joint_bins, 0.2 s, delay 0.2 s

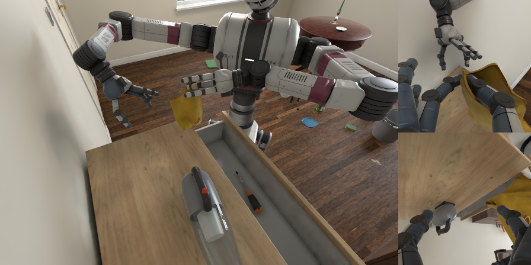R joints 125 73 62 96 -47 -74 -153, 505 -335 345, 9 61 -79, -99 17 1, 100, tips 0 -60 145, 23 102 129, 0 58 147, -23 103 129. L joints 98 25 88 131 24 33 -48, 391 -171 419, 27 -93 -23, -84 -12 -52, 0, tips 0 8 145, 23 -77 145, 0 -7 148, -23 -78 145. Torso joints 241. Camera 962 45 826, -65 -21 -73, -31 95 0

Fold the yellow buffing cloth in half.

126 132 128 126 133 128 121 203 128 128 128 128 128 128 128 128 128 128 128 128 146 127 134 115 162 131 137 0 128 128 128 128 128 128 128 128 128 128 128 128 128
